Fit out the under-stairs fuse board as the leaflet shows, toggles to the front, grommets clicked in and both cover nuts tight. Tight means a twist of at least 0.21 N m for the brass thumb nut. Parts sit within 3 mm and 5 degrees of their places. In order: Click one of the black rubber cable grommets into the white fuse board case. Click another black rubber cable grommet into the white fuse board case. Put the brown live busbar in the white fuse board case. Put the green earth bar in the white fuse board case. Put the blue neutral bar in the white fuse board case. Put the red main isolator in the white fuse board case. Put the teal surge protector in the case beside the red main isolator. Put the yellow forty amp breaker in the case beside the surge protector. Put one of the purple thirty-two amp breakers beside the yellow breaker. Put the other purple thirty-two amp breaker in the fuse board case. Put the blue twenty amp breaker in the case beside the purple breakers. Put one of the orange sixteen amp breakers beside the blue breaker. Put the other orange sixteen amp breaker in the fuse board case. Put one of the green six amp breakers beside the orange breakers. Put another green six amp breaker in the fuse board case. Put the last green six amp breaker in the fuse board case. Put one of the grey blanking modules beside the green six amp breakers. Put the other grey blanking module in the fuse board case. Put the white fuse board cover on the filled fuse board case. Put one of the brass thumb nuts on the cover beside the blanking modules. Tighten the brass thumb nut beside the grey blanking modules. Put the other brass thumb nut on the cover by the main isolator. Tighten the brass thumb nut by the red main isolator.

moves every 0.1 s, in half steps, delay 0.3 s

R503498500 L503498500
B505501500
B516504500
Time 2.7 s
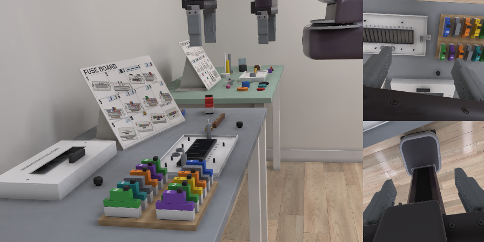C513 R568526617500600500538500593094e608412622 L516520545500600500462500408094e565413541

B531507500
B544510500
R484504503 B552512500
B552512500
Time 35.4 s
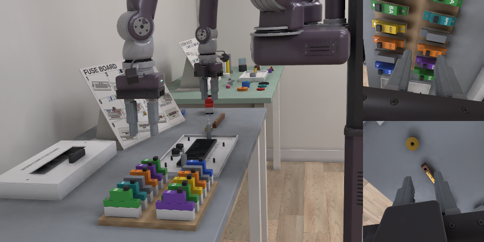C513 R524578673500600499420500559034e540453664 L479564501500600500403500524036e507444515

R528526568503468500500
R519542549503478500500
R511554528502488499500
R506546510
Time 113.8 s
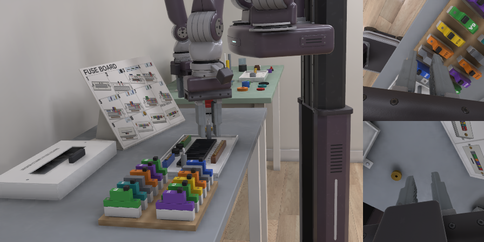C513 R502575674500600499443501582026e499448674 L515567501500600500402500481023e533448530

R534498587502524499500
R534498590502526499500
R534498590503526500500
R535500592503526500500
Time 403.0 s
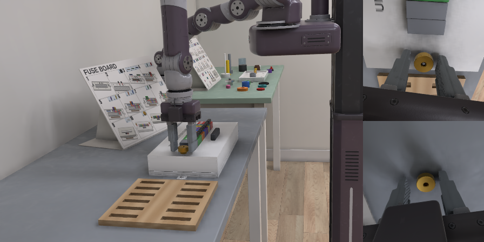C513 R481604749500600500530500596048e528507716 L499589551500600500593500462040e507463554

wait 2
L503498500500490500500
L503498500500466500500
L503500500500446500500
L503500500500438500500
L503498500500436500500
L503498500500436500500
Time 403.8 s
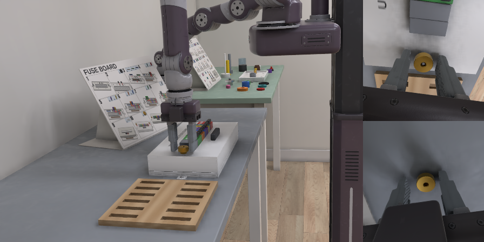C513 R481604749500600500530500596048e528507716 L499589551501600500596499472040e507463554

L502498499501438502500
L502498499501438502500
L502498499500438500500
L503500500500436500500
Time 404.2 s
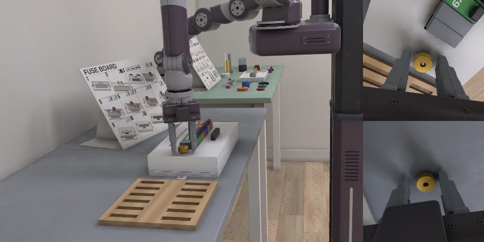C513 R481604749500600500530500596048e528507716 L499589551501600501598499518040e507463554

L501500502500436500500
L500498500500438500500
L503498500500438500500
L502498499498438501500
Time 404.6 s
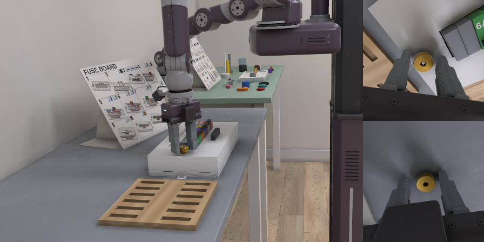C513 R481604749500600500530500596048e528507716 L499589551500600501580499560040e508463554

L502498499500438500500
L503498500500438500500
L501500502500438500500
L501500502500438500500
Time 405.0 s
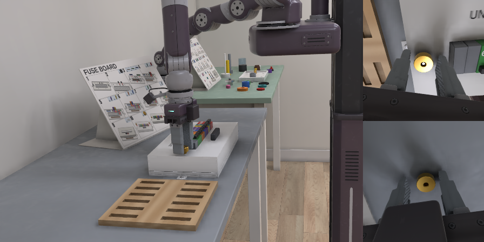C513 R481604749500600500530500596048e528507716 L499589551500600501544500590040e508463554

L503498500500438500500
L503498500500438500500
L503498500500438500500
L503498500500438500500
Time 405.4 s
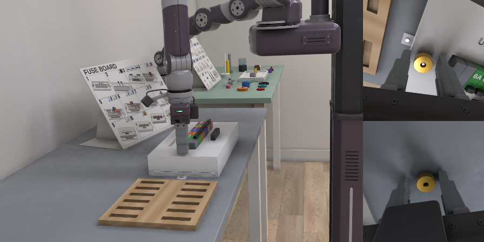C513 R481604749500600500530500596048e528507716 L499589551500600501493499600040e508463554

L502498499500438500500
L502500499500438500500
L503500500500438500500
L503498500500438500500
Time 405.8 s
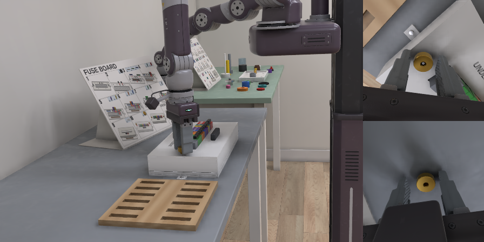C513 R481604749500600500530500596048e528507716 L499589551499600500454499589040e508463554

L502498499500436500500
L503498500500446500500
L503500500500472500500
hold
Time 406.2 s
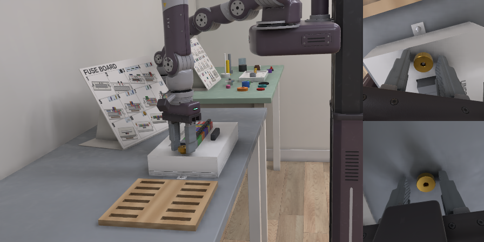C513 R481604749500600500530500596048e528507716 L499589551499600500416499554040e508463554

hold
hold
hold
L501498502
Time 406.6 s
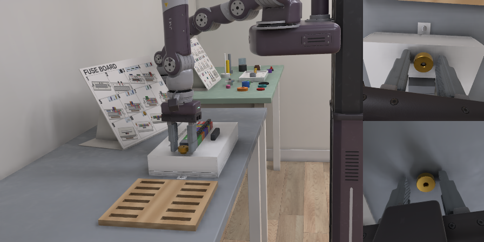C513 R481604749500600500530500596048e528507716 L499589551499600500407499537040e508463554

hold
L503498500
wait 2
L502498499500500500494
hold
L503500500500500500494
hold
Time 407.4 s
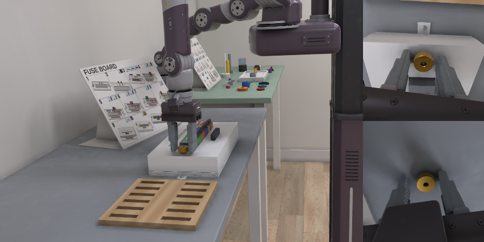C513 R481604749500600500530500596048e528507716 L499589551499600500407499538040e508463554

L501498502498500501494
hold
L503498500500500500494
hold
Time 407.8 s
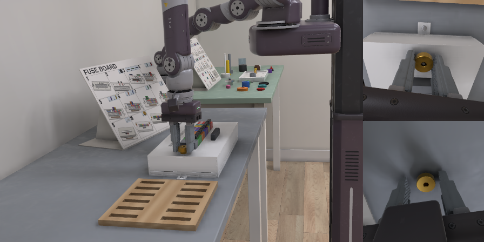C513 R481604749500600500530500596048e528507716 L499589551500600500407500538028e508463554

hold
hold
hold
hold
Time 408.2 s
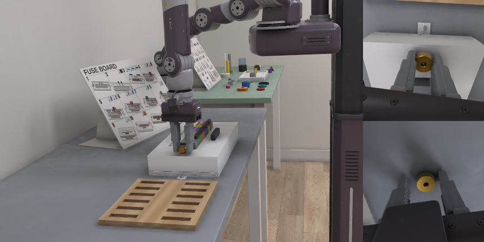C513 R481604749500600500530500596048e528507716 L499589551500600500407500538025e508463555

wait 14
L503498500501512502500
L503498500501542502500
L503498500500570500500
L503498500500582500500
L503498500500582500500
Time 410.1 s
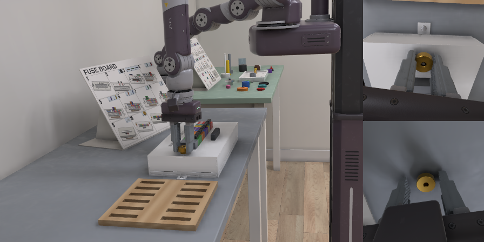C513 R481604749500600500530500596048e528507716 L499589551499600500409499541025e508463554

L502498499500580500500
L502498499500580500500
L502498499500582500500
L503498500501580502500
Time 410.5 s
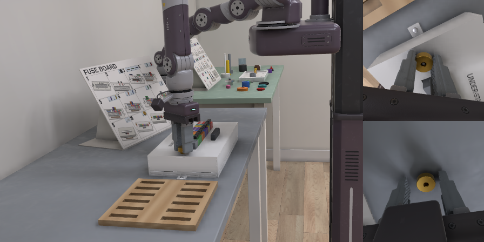C513 R481604749500600500530500596048e528507716 L499590551499600500443499582025e508463554

L503498500501580502500
L503498500500580500500
L501498502500580500500
L501498502500580500500
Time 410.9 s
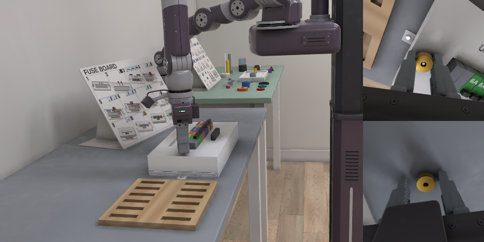C513 R481604749500600500530500596048e528507716 L499590551500600501507499600025e508463554

L501498502501582502500
L503498500501580502500
L503498500500580500500
L503498500500580500500
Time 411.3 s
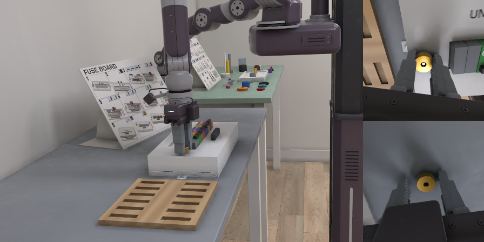C513 R481604748500600500530500596048e528507716 L499590551500600501556499583025e507463554

L503496500500580500500
L503496500500580500500
L503496500500580500500
L503496500500580500500
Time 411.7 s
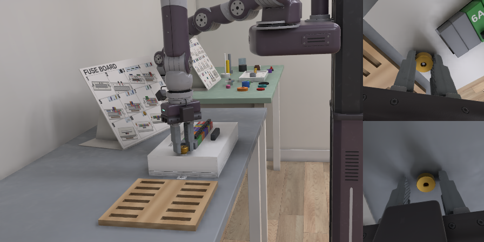C513 R481604749500600500530500596048e528507716 L499590551500600501593499537025e507463554

L503496500500566500500
L503496500500536500500
hold
hold
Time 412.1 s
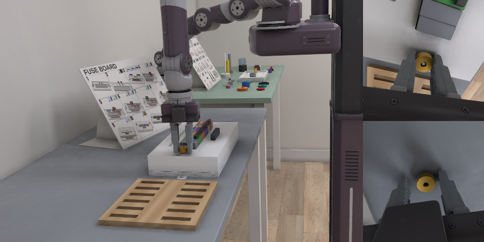C513 R481604749500600500530500596048e528507716 L499590551501600500597499478025e507463554

L503498500500500500515
hold
hold
hold
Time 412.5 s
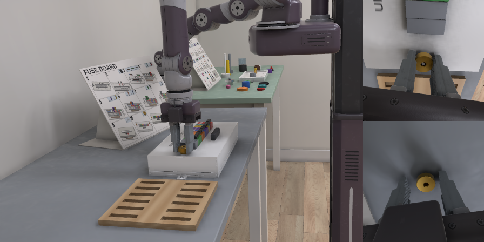C513 R481604749500600500530500596048e528507716 L499590551501600500593499462025e507463554

hold
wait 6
L503500500500490500500
L503500500500466500500
L503498500500446500500
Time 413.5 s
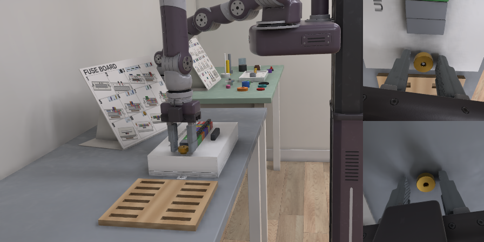C513 R481604749500600500530500596048e528507716 L499590551501600500593499462040e506463554

L501498502500438500500
L501498502500436500500
L503498500501436502500
L502498499501436502500
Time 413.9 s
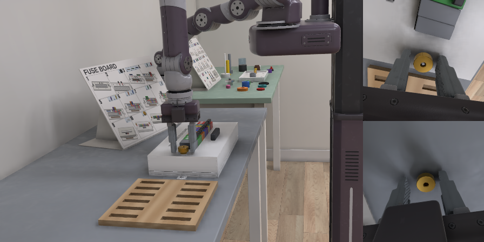C513 R481604749500600500530500596048e528507716 L499590551501600500599499488040e506463554

L502498499500438500500
L501498502500438500500
L501500502500438500500
L503500500500438500500
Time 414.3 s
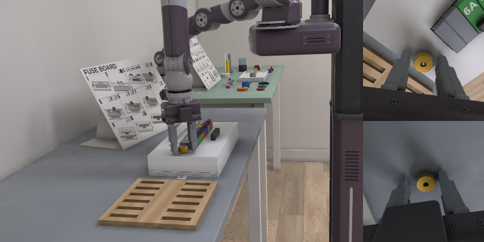C513 R481604749500600500530500596048e528507716 L499590551500600501594499535040e508463554

L502498499500438500500
L503498500500438500500
L503498500500438500500
L503498500500438500500
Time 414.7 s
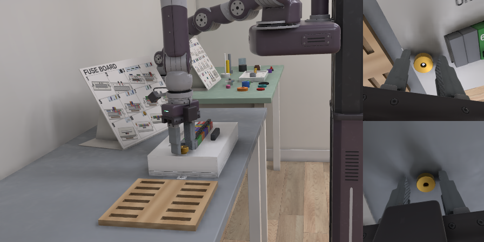C513 R481604749500600500530500596048e528507716 L499590551500600501564499577040e507463553

L502498499500438500500
L502500499500438500500
L503500500498436501500
L501498502498436501500
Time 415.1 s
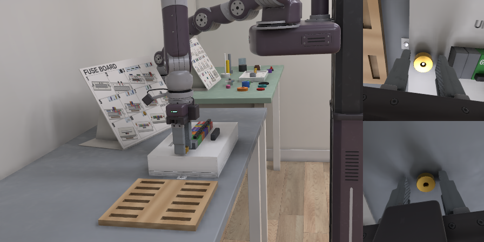C513 R481604749500600500530500596048e528507716 L499589551500600501528499596040e508463554

L503498500500438500500
L502498499500438500500
L502500499500438500500
L501498502500440500500
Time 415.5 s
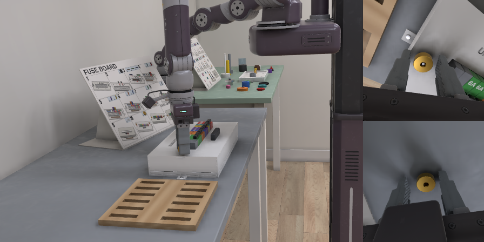C513 R481604749500600500530500596048e528507716 L499590551499600501476499597040e508463554

L503498500500438500500
L503498500500436500500
L502498499500438500500
L500498500500438500500
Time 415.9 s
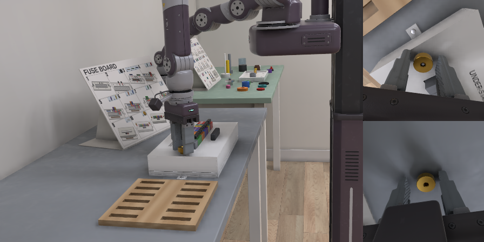C513 R481604749500600500530500596048e528507716 L499590551499600500440499580040e508463554

L503500500500448500500
L503500500500472500500
hold
L503498500
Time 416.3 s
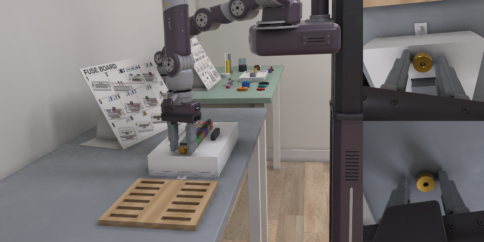C513 R481604749500600500530500596048e528507716 L499590551499600500409499541040e508463554

hold
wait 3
L502498499500500500494
hold
L503500500500500500494
